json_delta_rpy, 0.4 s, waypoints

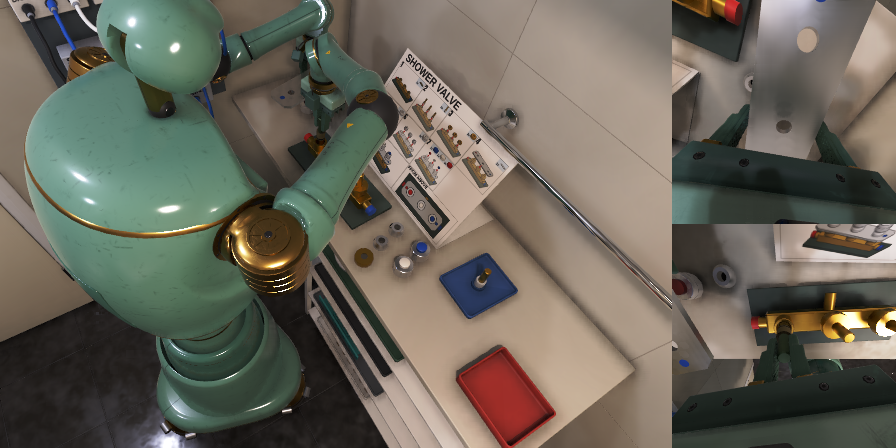R 495 97 930, 0 0 -100, 0 -100 0, 15. L 615 251 908, 0 0 -100, 0 100 0, 84. Base. Camera -110 -510 1762, 42 36 -84, 71 -70 6

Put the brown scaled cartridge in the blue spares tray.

{"right": {"position": {"x": -1.6, "y": -2.8, "z": 34.2}, "rotation": {"roll": 0.0, "pitch": -0.1, "yaw": 0.1}, "grip": 0.00}, "left": {"position": {"x": -0.2, "y": 0.1, "z": 0.9}, "grip": 0.67}}
